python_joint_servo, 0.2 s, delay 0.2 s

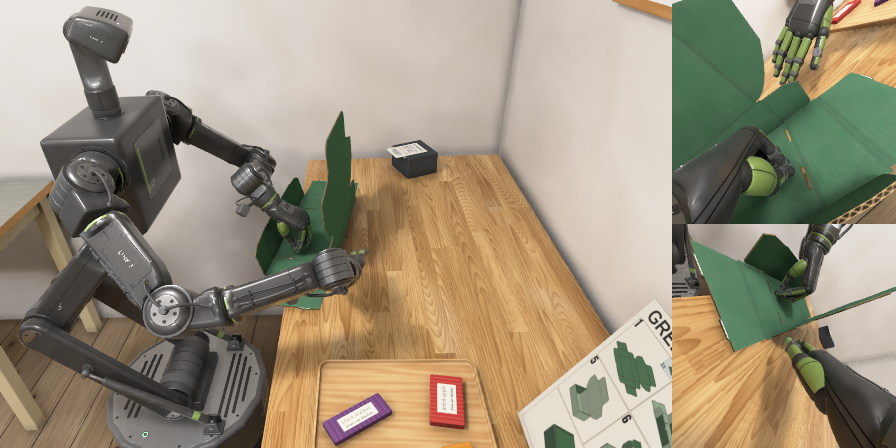R joints 50 37 -33 70 91 -80 -97, 581 -233 836, 42 15 -90, -21 98 6, 28, tips 56 104 74, 27 144 97, 4 150 106, -18 145 98, -40 123 85. L joints 49 14 -70 115 17 -99 67, 422 -30 816, 4 -1 -100, -99 16 -4, 0, tips 12 -50 121, 20 -46 124, 3 -49 124, -12 -51 122, -27 -53 110. Torso joints 350. Base. Camera 582 -1027 1543, -5 84 -55, 100 3 -5
right.servo_j([0.877, 0.654, -0.575, 1.224, 1.590, -1.393, -1.701])
right.gripper.move(0.028)
right.move_thumb(0.056, 0.104, 0.074)
right.move_index(0.027, 0.144, 0.097)
right.move_middle(0.004, 0.150, 0.106)
right.move_ring(-0.018, 0.145, 0.098)
right.move_little(-0.040, 0.123, 0.085)
left.servo_j([0.863, 0.251, -1.219, 2.009, 0.296, -1.726, 1.170])
left.gripper.move(0.000)
left.move_thumb(0.012, -0.050, 0.121)
left.move_index(0.020, -0.046, 0.124)
left.move_middle(0.003, -0.049, 0.124)
left.move_ring(-0.012, -0.051, 0.122)
left.move_little(-0.027, -0.053, 0.110)
torso.move(0.350)
base.move(0.000, 0.000, 0.000)

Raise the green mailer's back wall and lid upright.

right.servo_j([0.962, 0.620, -0.657, 1.141, 1.562, -1.500, -1.486])
right.move_index(0.027, 0.143, 0.097)
right.move_middle(0.004, 0.153, 0.102)
left.servo_j([0.859, 0.252, -1.223, 2.002, 0.294, -1.720, 1.169])
left.move_thumb(0.019, -0.073, 0.107)
left.move_index(0.019, -0.032, 0.117)
left.move_middle(0.005, -0.042, 0.121)
left.move_ring(-0.012, -0.052, 0.122)
torso.move(0.349)
